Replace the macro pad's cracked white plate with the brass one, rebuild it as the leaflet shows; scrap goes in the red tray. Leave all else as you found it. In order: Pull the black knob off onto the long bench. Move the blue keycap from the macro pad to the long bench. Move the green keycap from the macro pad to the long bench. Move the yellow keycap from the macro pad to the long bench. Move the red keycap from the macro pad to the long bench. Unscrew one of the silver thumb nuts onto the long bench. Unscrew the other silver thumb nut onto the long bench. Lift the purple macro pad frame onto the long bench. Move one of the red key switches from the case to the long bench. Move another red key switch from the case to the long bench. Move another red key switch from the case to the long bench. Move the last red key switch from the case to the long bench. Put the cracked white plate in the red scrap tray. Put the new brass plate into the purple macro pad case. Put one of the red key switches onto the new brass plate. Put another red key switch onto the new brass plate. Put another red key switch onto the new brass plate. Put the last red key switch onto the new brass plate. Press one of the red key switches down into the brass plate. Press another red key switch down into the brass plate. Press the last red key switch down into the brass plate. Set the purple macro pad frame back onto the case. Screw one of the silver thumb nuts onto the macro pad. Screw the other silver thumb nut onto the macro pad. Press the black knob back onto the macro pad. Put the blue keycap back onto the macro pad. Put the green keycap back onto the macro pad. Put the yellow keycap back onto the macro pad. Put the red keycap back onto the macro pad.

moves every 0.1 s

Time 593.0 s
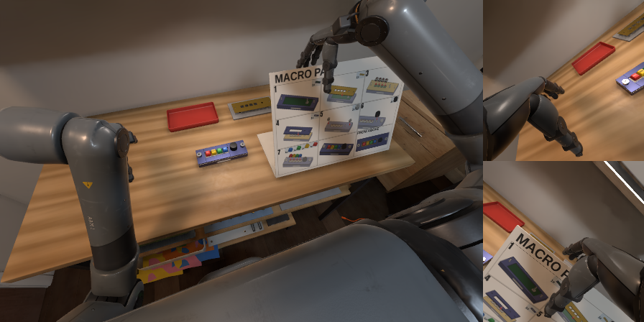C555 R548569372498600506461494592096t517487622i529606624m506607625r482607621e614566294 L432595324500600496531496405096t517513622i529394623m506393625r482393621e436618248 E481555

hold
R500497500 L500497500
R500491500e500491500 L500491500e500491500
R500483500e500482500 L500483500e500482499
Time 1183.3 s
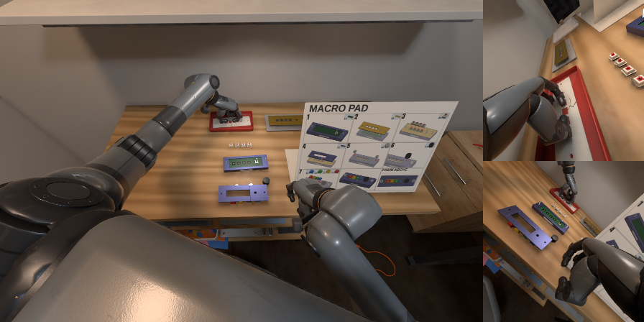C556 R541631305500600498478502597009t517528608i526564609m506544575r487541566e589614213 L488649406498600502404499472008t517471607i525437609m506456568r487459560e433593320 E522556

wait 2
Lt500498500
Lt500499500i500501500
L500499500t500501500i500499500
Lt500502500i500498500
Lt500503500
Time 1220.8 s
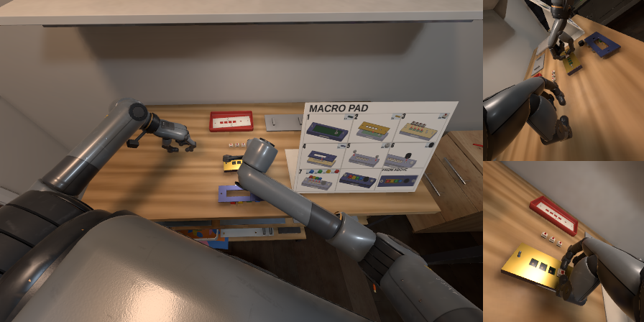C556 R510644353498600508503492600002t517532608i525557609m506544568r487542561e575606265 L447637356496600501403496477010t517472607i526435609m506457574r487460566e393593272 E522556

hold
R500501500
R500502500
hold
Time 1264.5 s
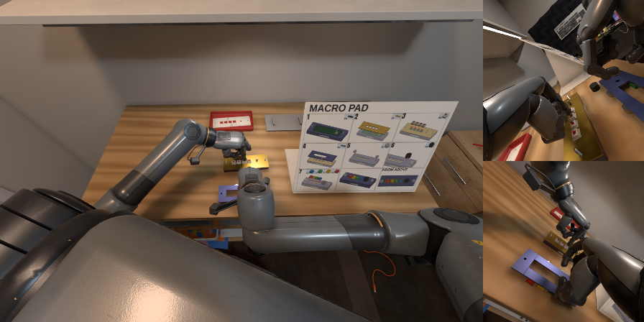C556 R504635320501599515493485599009t517528608i526564609m506543575r487540567e593588273 L503638350537593505407537492000t523456581i523453624m506456575r487460567e412610277 E522556

L500500500
hold
hold
hold
L500503500
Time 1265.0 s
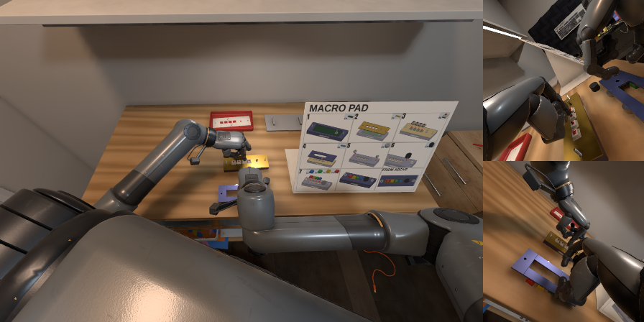C556 R504635320501599515493485599009t517528608i526564609m506543575r487540567e593588273 L503638350537593505407537492000t523457581i523453624m506456575r487460567e412610277 E522556

L500506500
L500507500
L500508499
hold
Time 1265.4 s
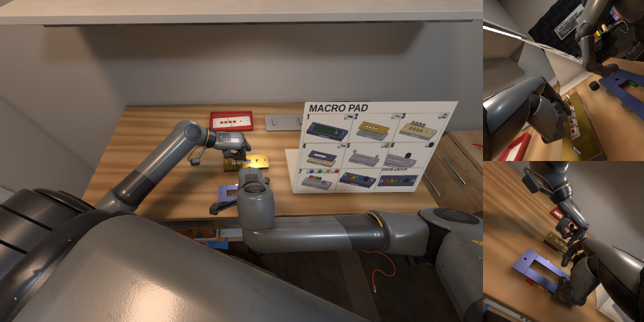C556 R504635320501599516493485599009t517528608i526564609m506543575r487540567e593588273 L503639351537593506408537492000t523457581i523453624m506456575r487460567e412610277 E522556

hold
L499508500
Li500498501
hold
L500508500i500499500
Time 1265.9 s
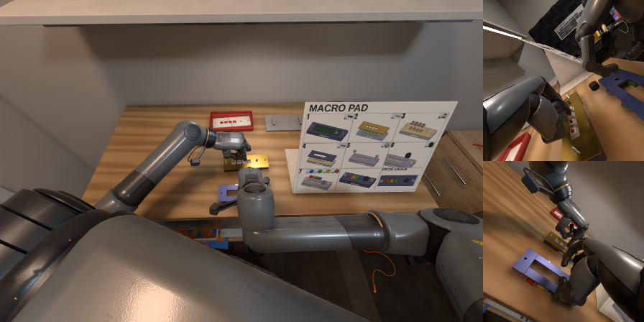C556 R504635320501599516493485599009t517528608i526564609m506543575r487540567e593588273 L503639351537593506408538492000t523456580i524451625m506456575r487460567e412610277 E522556

Li500501500
Li500503499
L499507500i500503499
Li500505498
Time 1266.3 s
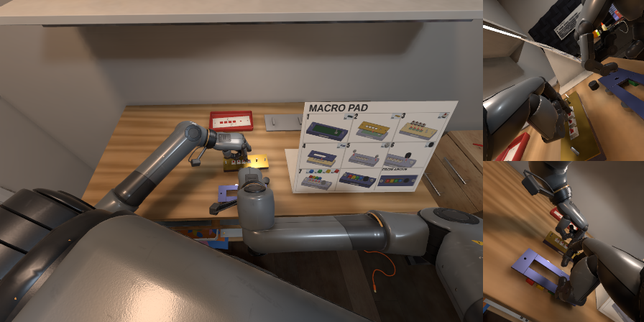C556 R504635320501599515493485599009t517528608i526564609m506543575r487540567e593588273 L503640351537593506408538492000t523456580i524448625m506456575r487460567e412610277 E522556

hold
Li499507497
L500501501500500500500i499510496
L499501500i499511496
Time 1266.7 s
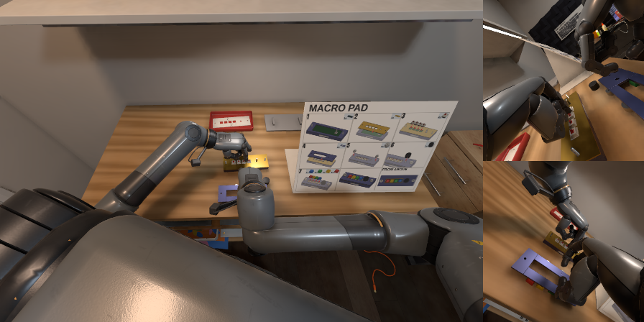C556 R504635320501599516493485599009t517528608i526564609m506543575r487540567e593588273 L503640351538592506408538492000t523456580i524449625m506456575r487460567e412611277 E522556

L498501500500500501500i499508497
L497498499
L498495499
L499493500i500505498
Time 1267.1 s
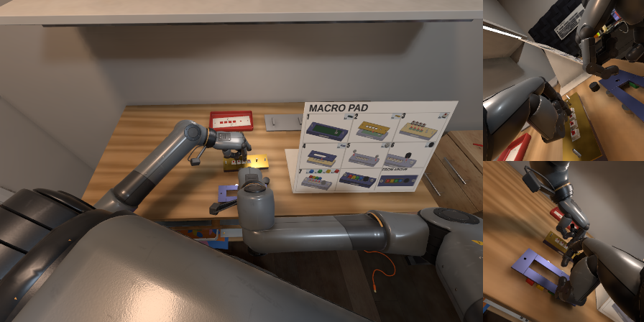C556 R504635320501599515493485599009t517528608i526564609m506543575r487540567e593588273 L503638350537593506408537492000t523456580i523455623m506456575r487460567e412610277 E522556

L501493501i500504499
L505495501i500499501
L508498501i500497501
L509499501
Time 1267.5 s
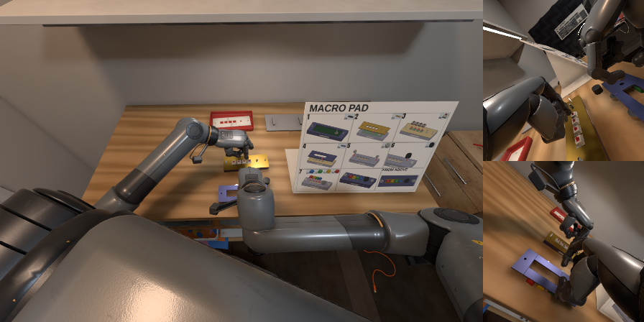C556 R504635320501599515493485599009t517528608i526564609m506543575r487540567e593588273 L505636351537593506408537492000t523456581i523453624m506456575r487460567e413610278 E522556

L509501501
L507503501i500499500
L504503500
L501503500
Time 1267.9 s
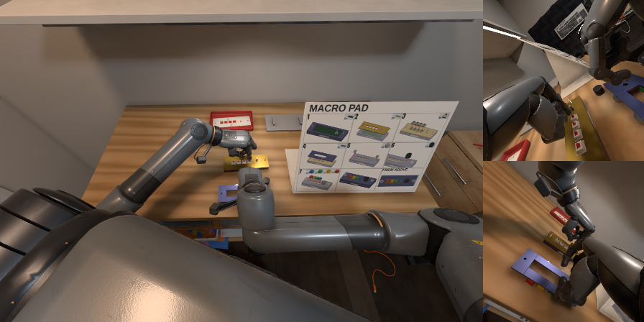C556 R504635320501599515493485599009t517528608i526564609m506543575r487540567e593588273 L507637351537593506408537492000t523456581i523453624m506456575r487460567e414611279 E522556

hold
L500502500
hold
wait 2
L500501499
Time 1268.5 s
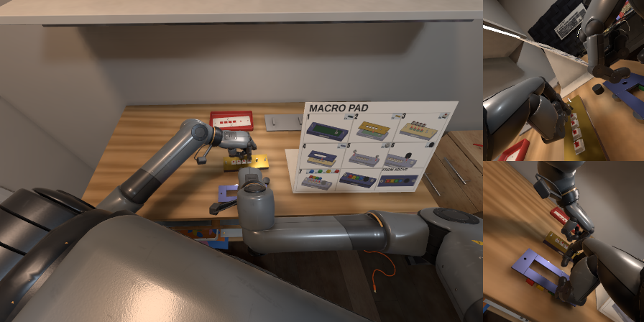C556 R504635320501599515493485599009t517528608i526564609m506543575r487540567e593588273 L507638351537593506408537492000t523457581i523453624m506456575r487460567e414611279 E522556

L500504499
L500506500
L500508500
L499508500
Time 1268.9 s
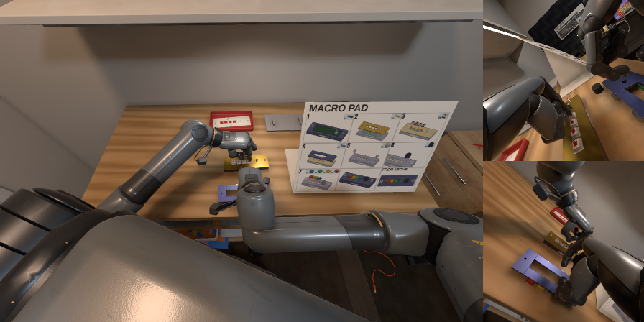C556 R504635320501599516493485599009t517528608i526564609m506543575r487540567e593588273 L507639351537593506408538492000t523457581i523453624m506456575r487460567e415611279 E522556

L499508500
hold
hold
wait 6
L500499500
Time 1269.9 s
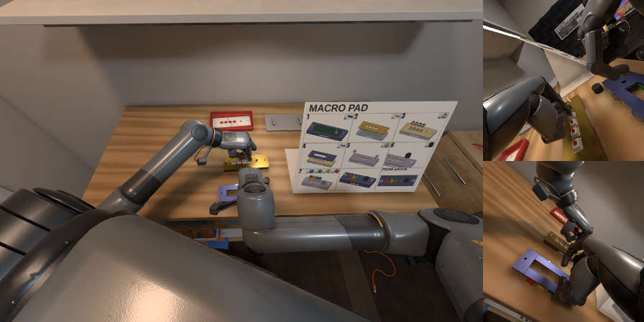C556 R504635320501599516493485599009t517528608i526564609m506543575r487540567e593588273 L507639351538592506408538492000t523457581i524452624m506456575r487460567e415611279 E522556

L499495500
L496489500
L491484500i500501500
L483487500
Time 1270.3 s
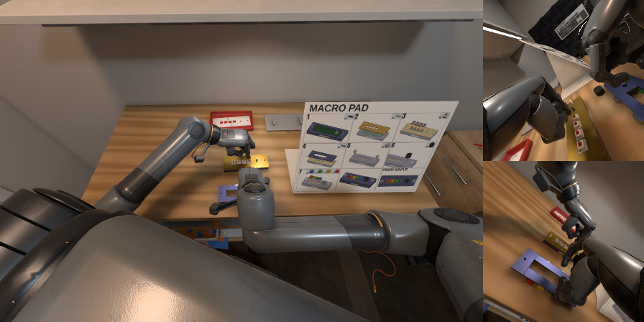C556 R504635320501599515493485599009t517528608i526564609m506543575r487540567e593588272 L505635351537593506408537492000t523456581i523453624m506456575r487460567e413610279 E522556

L476495501i500499500
L474499502i500501500
L474499502
L474499501
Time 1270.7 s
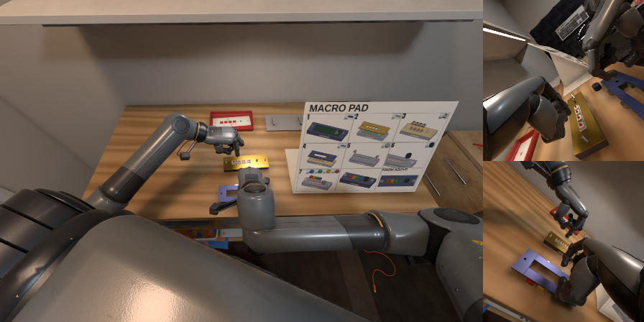C556 R504635320501599515493485599009t517528608i526564609m506543575r487540567e593588273 L496633351537593506408537492000t523456580i523453624m506456575r487460567e408607276 E522556

L473499500
L473500501
L473500502
L473501502
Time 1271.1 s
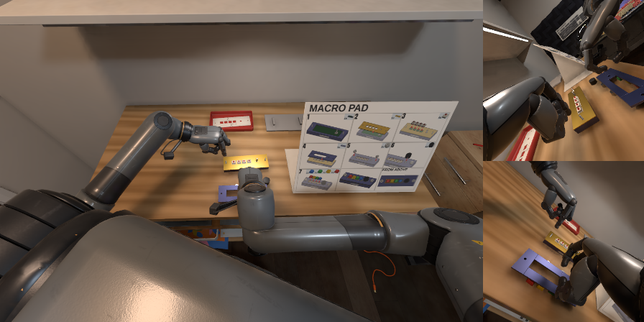C556 R504635320501599515493485599009t517528608i526564609m506543575r487540567e593588273 L483633352537593506408537492000t523456580i523453624m506456575r487460567e404605272 E522556

L473503502
L473504501
L474504501
L477503501
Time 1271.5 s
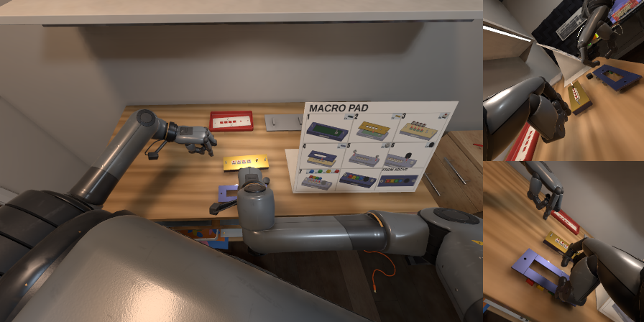C556 R504635320501599515493485599009t517528608i526564609m506543575r487540567e593588273 L473634352537593506408537492000t523456580i523453624m506456575r487460567e401603269 E522556

L482502502
L487503501
L491502501
hold
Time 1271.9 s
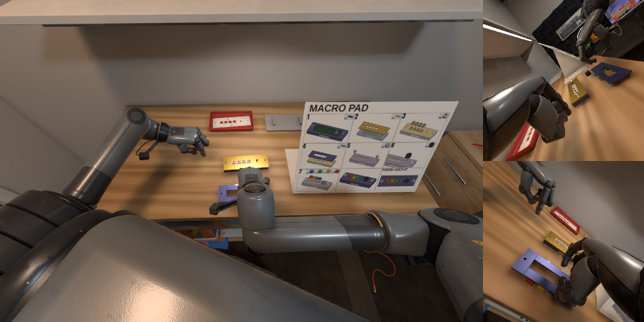C556 R504635320501599515493485599009t517528608i526564609m506543575r487540567e593588273 L465635353537593506408537492000t523456580i523453624m506456575r487460567e400602269 E522556

hold
hold
Rt500500501i500501502m500500501
Rt500493508i501509510m500501512
Rt499479515i502525516m500515535
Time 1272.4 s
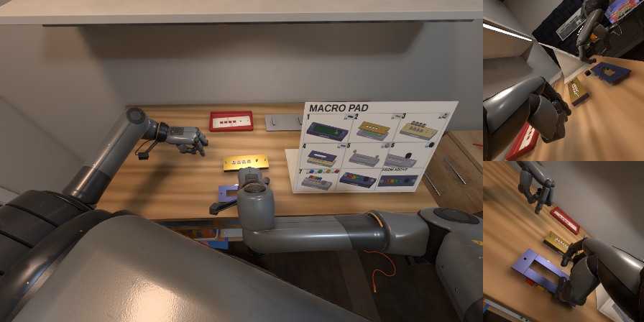C556 R504635320501599515493485599011t517527610i526567613m506543577r487540567e593588273 L465635353537593506408537492000t523456580i523453624m506456575r487460567e400602269 E522556

Rt500468514i503534513m500538546
Rt500467506i503530504m500558537
Rt501478500i501515499m500545517
Rt500489498i501507498m500528502
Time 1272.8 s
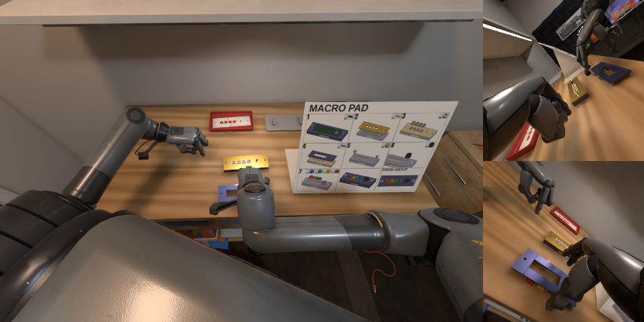C556 R504635320501599515493485599090t517491623i529602625m506594626r487540567e593588273 L465635353537593506408537492000t523456580i523453624m506456575r487460567e400602269 E522556

Rm500513499
hold
Rt500501500i500499500m500501500
R500501501t500505502i500497501m500495500r500500499
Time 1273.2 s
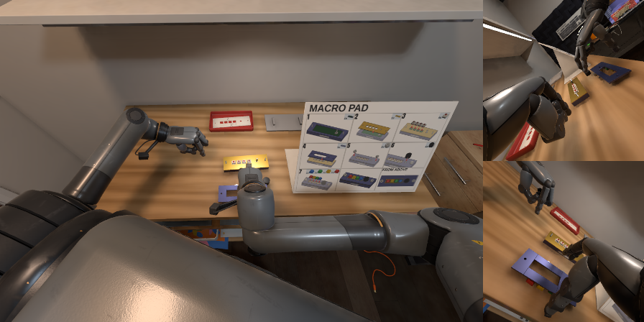C556 R504635320501599515493485599096t517488622i529605624m506606625r487540567e593588273 L465635353537593506408537492000t523456580i523453624m506456575r487460567e400602269 E522556

R500503501t500501501m500498500r500501500
R500504502499499500500t500505501i500497500m500495500r500500501
R499505502t500506501i500497500m500495500r500500501
R499505502t500512501i499492499m500490500
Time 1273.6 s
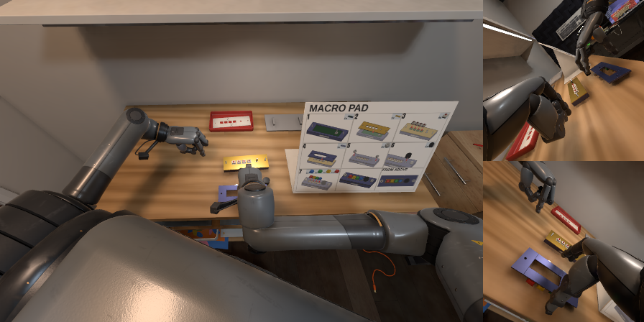C556 R504637321501599515492486599090t517492623i528597626m506600625r487540567e593588273 L465635353537593506408537492000t523456580i523453624m506456575r487460567e400602269 E522556

R499506501t500502501i500503499m500501500r500500499
R500506501t500501500m500501500r500500497
R500506501499499500500t500496499i500504499m500496500r500500499
R500506501t500504499i499494499m500492500r500500501
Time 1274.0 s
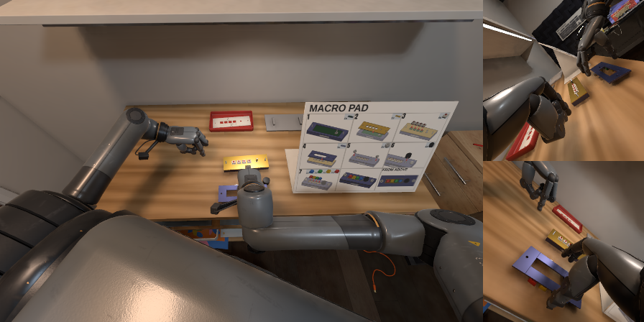C556 R504640321501599514491486599085t517497624i528599625m506598625r487540565e592589272 L465635353537593506408537492000t523456580i523453624m506456575r487460567e400602269 E522556

R500506501t500509499i499490499m500490500
R500506500i499491500m500495500
R500505499t500503500i500496500m500496500
R500505499t500501500m500499500
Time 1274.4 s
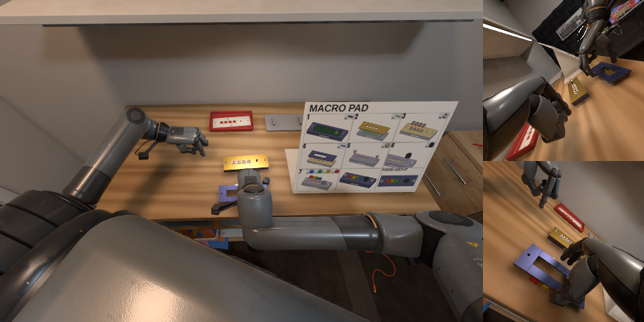C556 R504642322501599514491487599067t517505624i527588625m506589625r487540567e592590272 L465635353537593506408537492000t523456580i523453624m506456575r487460567e400602269 E522556

R500505500t500504501i500497500m500497500r500500498
R500505500t500499500i500501500m500500499r500500499
R501504500t500503500i500499500m500498500
R501503500t500499500m500501500r500500501
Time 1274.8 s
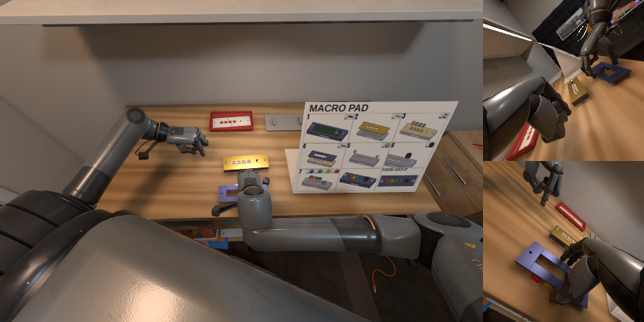C556 R504644321501599514491487599065t517506624i527587625m506587624r487540566e592590271 L465635353537593506408537492000t523456580i523453624m506456575r487460567e400602269 E522556

Rt500502500i500498500m500498500r500500501
R500500500t500499500i500501500m500501500
Ri500501500
Rt500499499i500501500
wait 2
Rt500503500i500497500m500496500
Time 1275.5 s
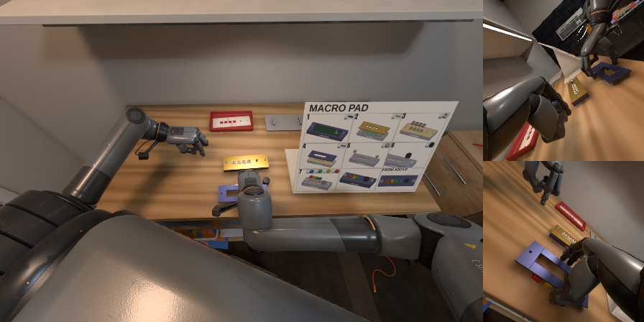C556 R504644322501599514491487599065t517506623i527587625m506587625r487540567e592591271 L465635353537593506408537492000t523456580i523453624m506456575r487460567e400602269 E522556

Rt500507500i500496500m500495500
Rm500495500
Rt500505500i500496500m500495500
Rt500500501i500496500m500499500
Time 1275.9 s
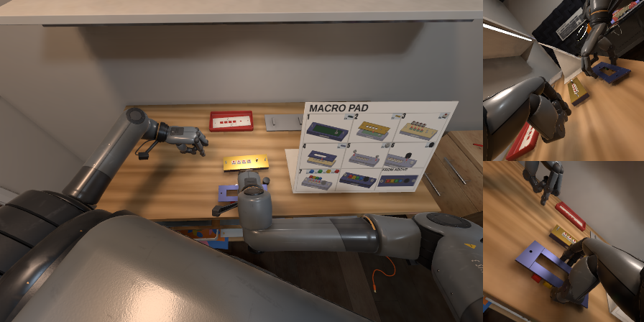C556 R504644322501599514491486599056t517511623i527584625m506583625r487540567e592591271 L465635353537593506408537492000t523456580i523453624m506456575r487460567e400602269 E522556

Ri500496500
Rt500503500i500500499m500499500
Rt500509499i500499499m500497499r500500498
Rt501513499i500497500m500495499r500500497
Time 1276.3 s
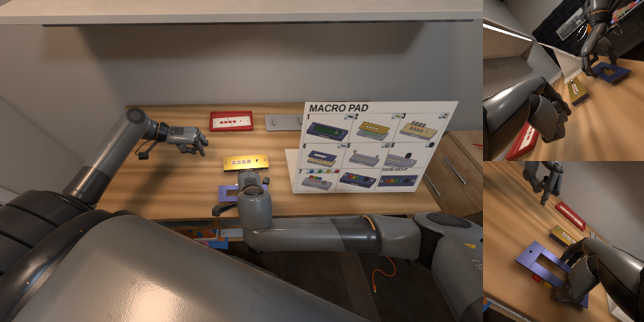C556 R504645322501599514491487599055t517512624i527583624m506583625r487540566e592591271 L465635353537593506408537492000t523456580i523453624m506456575r487460567e400602269 E522556

hold
Ri500494500m500493499r500500497
Rr500500497
hold
Rr500500497
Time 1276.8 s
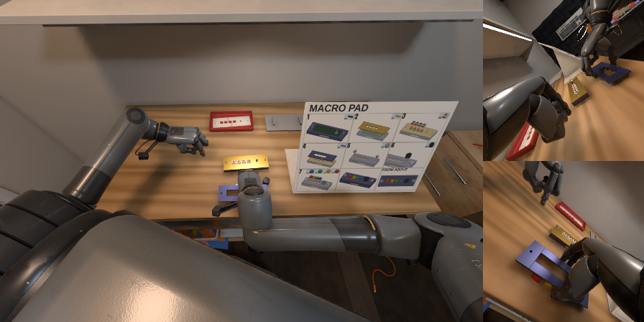C556 R504644322501599514491487599054t517512624i527582625m506582624r487540562e592591271 L465635353537593506408537492000t523456580i523453624m506456575r487460567e400602269 E522556

R500497500
R500492500
R500486501499499500500r500501497e502492505
R500482503498497500500e503488507
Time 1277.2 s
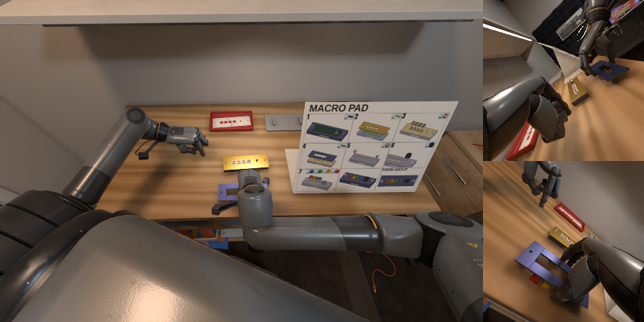C556 R504642322501599513491487599054t517512624i527582625m506582624r487540560e593589272 L465635353537593506408537492000t523456580i523453624m506456575r487460567e400602269 E522556

R500481506497497500500
R499482509497497500500
R500488512r500502499
R501494517499499500500
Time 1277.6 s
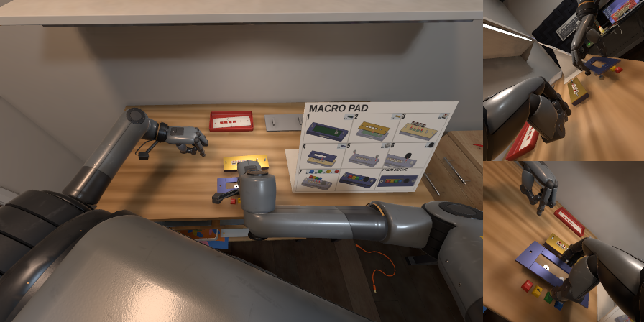C556 R504635325501600510487491599054t517512624i527582625m506582624r487542557e593585275 L465635353537593506408537492000t523456580i523453624m506456575r487460567e400602269 E522556

R502498519
R502500520
R502500520
R502499520e497493507
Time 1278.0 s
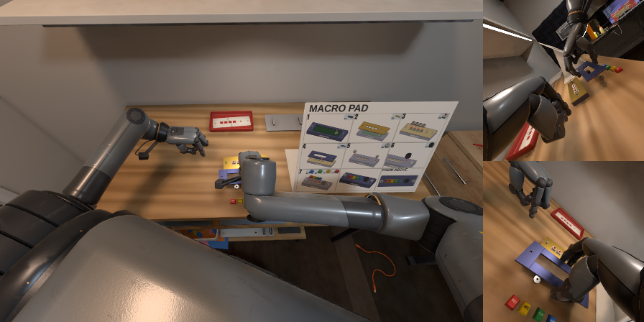C556 R505635334501600509486492599054t517512624i527582625m506582624r486543556e592584277 L465635353537593506408537492000t523456580i523453624m506456575r487460567e400602269 E522556

R501499521
R501499521
R501498520
R502498519
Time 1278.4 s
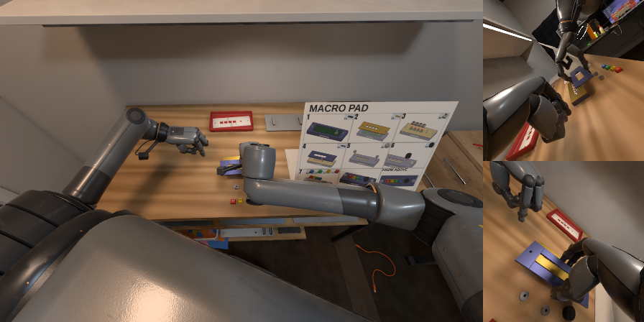C556 R505634343501600509486492599054t517512624i527582625m506582624r486543556e590582279 L465635353537593506408537492000t523456580i523453624m506456575r487460567e400602269 E522556

R502498519
R502498520
R502501517
R502506511
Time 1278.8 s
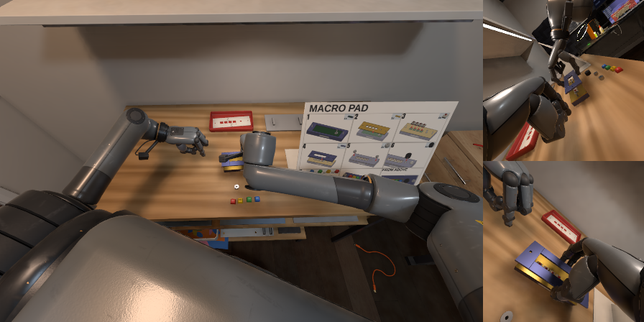C556 R506634351501600509486491599054t517512624i527582625m506582624r486543556e588580281 L465635353537593506408537492000t523456580i523453624m506456575r487460567e400602269 E522556

R501508505
R501508501
R501505500e500499501
R500502500
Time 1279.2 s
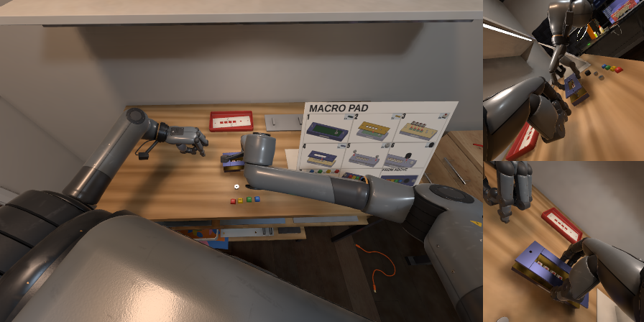C556 R506637352501600509486491599054t517512624i527582625m506582624r486543556e587581281 L465635353537593506408537492000t523456580i523453624m506456575r487460567e400602269 E522556

hold
hold
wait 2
R500500500500499500500
hold
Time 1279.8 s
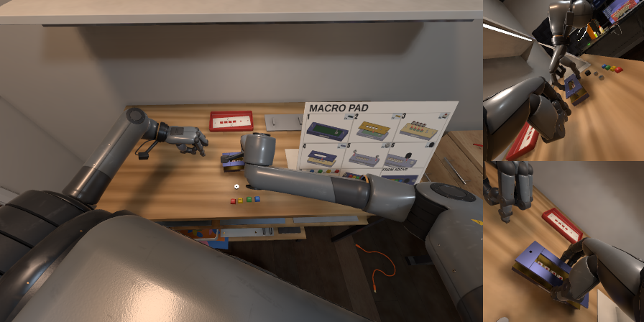C556 R506637352501600509486491599054t517512624i527582625m506582624r486543556e587581282 L465635353537593506408537492000t523456580i523453624m506456575r487460567e400602269 E522556

R501500499
R501500499
R500501499
R500502500499500500500
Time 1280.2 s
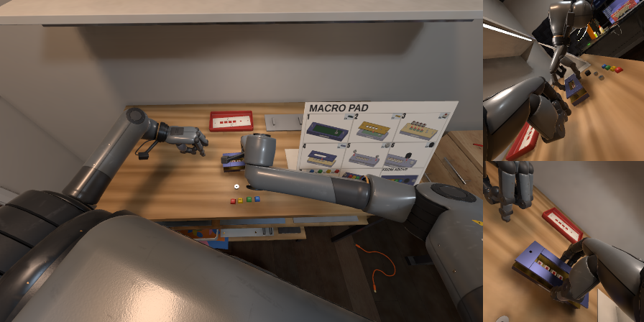C556 R506638352501600509486491599054t517512624i527582625m506582624r486543556e588581281 L465635353537593506408537492000t523456580i523453624m506456575r487460567e400602269 E522556

R500502500
R500502501
R500502500
R500502500
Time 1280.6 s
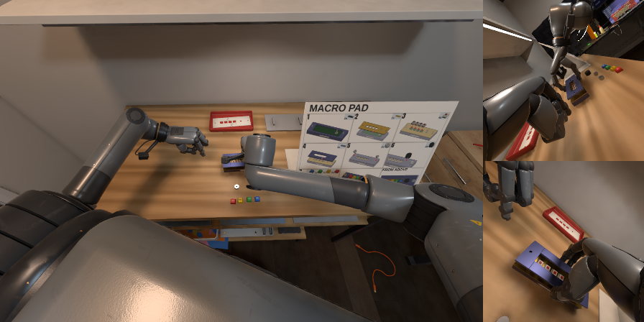C556 R506639352501600508485492599054t517512624i527582625m506582624r486543556e587581281 L465635353537593506408537492000t523456580i523453624m506456575r487460567e400602269 E522556

R500503500
R500503499
R500503499
R500503499
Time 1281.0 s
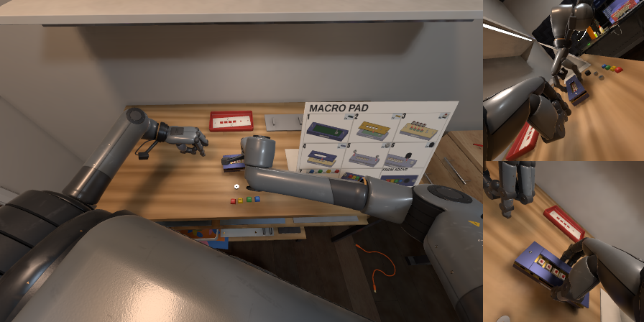C556 R506640352501600508485492599054t517512624i527582625m506582624r486543556e587582281 L465635353537593506408537492000t523456580i523453624m506456575r487460567e400602269 E522556

R500503500
R500503500
R500503500
R500502500
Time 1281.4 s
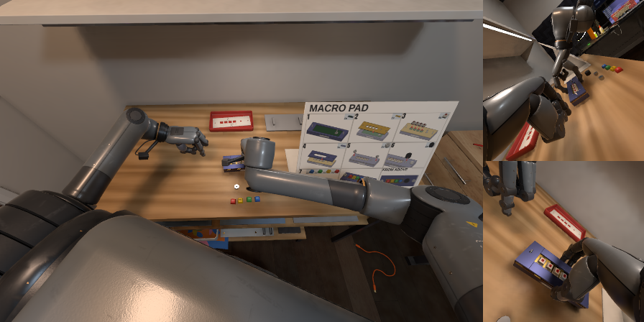C556 R506642352501600508485492599054t517512624i527582625m506582624r486543556e587582281 L465635353537593506408537492000t523456580i523453624m506456575r487460567e400602269 E522556

R500502500
hold
R500501500
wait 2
Rt500510499i500496500m500495500
Rt500504500i500498500m500498500
Rt500499500i500501500m500501500
Ri500501500
Rt500498500i500502500m500502500
Rt500498500i500502500m500502500
Rt500496500i500504500m500504500
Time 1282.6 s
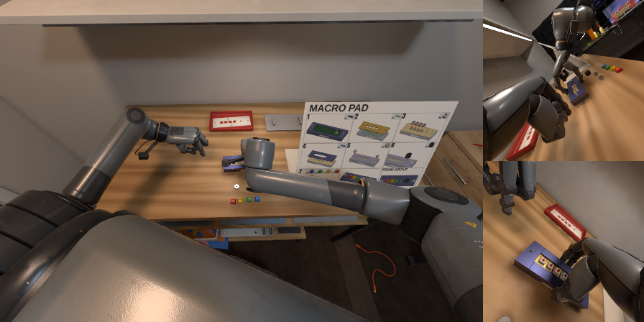C556 R506642352501600508485492599058t517510624i527584625m506584625r486543556e586583281 L465635353537593506408537492000t523456580i523453624m506456575r487460567e400602269 E522556

Rt500494500i501505500m500506500r500498504
Rt500495500r500497506
Rr500498507
Ri500501500r500499506
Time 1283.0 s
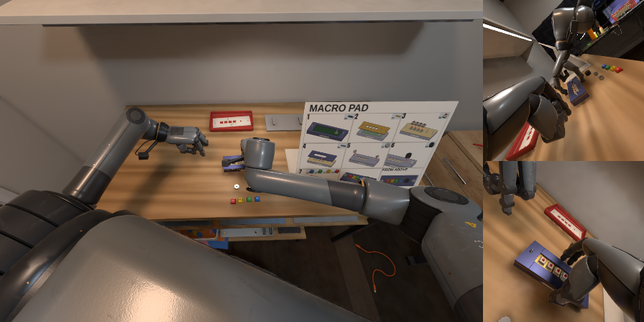C556 R506642352501600508485492599068t517504624i527589625m506589625r487540562e586583281 L465635353537593506408537492000t523456580i523453624m506456575r487460567e400602269 E522556

Rr500500505
hold
R500499500
R500498500
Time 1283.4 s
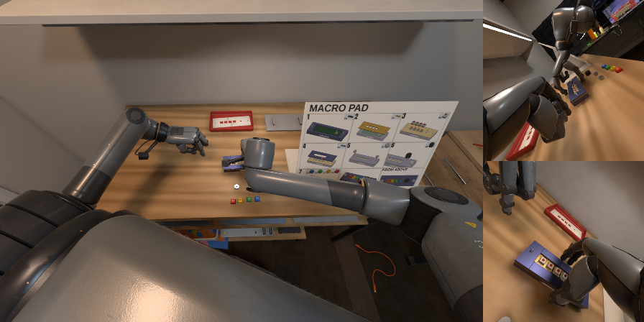C556 R506642352501600508485492599069t516504624i527589625m506590625r487540566e586583281 L465635353537593506408537492000t523456580i523453624m506456575r487460567e400602269 E522556

R500498500
hold
hold
R500493500
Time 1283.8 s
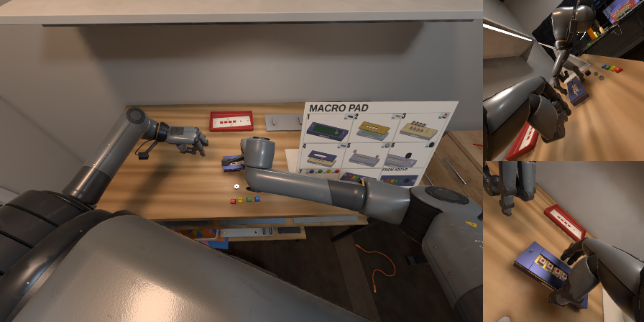C556 R506642352501600508486492599069t516504624i527589625m506590625r487540567e587583281 L465635353537593506408537492000t523456580i523453624m506456575r487460567e400602269 E522556

R501487498t500501500i500499500m500499500
R503482493t500503500i500498500m500498500
R506480487500499500500t500501500
R509486481499499500500t500501500m500499500e516493494
